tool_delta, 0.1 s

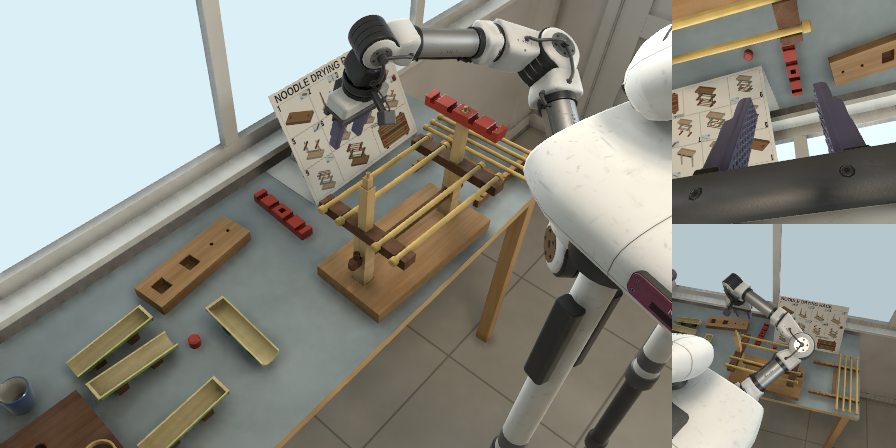R 20 717 922, -18 97 18, -72 0 -70, 48. Base. Camera 1100, 0 72 69, 100 0 0

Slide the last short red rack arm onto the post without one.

R500499500500500500500 B500524500
